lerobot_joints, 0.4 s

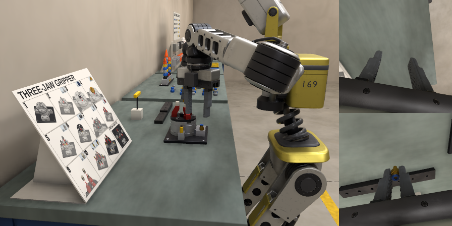R joints 97 68 -90 129 -91 89 -118, 364 -249 961, 14 0 -99, 2 100 0, 14. L joints 123 76 -99 136 -68 100 -59, 280 264 1029, 0 0 -100, -86 51 0, 50. Torso joints 381. Base. Camera 242 1135 1257, 13 -96 -26, -99 -13 0
{"right_j1.pos": 97.0, "right_j2.pos": 68.1, "right_j3.pos": -90.4, "right_j4.pos": 129.0, "right_j5.pos": -91.3, "right_j6.pos": 89.3, "right_j7.pos": -118.2, "right_grip.pos": 13, "left_j1.pos": 122.5, "left_j2.pos": 75.6, "left_j3.pos": -99.0, "left_j4.pos": 136.2, "left_j5.pos": -68.0, "left_j6.pos": 99.5, "left_j7.pos": -58.6, "left_grip.pos": 45, "t1.pos": 380.9, "forward.pos": 0.0, "left.pos": 0.0, "turn_left.pos": 0.0}

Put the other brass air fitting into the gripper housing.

{"right_j1.pos": 97.3, "right_j2.pos": 61.1, "right_j3.pos": -88.7, "right_j4.pos": 139.9, "right_j5.pos": -89.6, "right_j6.pos": 90.7, "right_j7.pos": -100.4, "right_grip.pos": 0, "left_j1.pos": 122.6, "left_j2.pos": 75.6, "left_j3.pos": -99.0, "left_j4.pos": 136.2, "left_j5.pos": -68.0, "left_j6.pos": 99.5, "left_j7.pos": -58.6, "left_grip.pos": 46, "t1.pos": 380.8, "forward.pos": 0.0, "left.pos": 0.0, "turn_left.pos": 0.0}
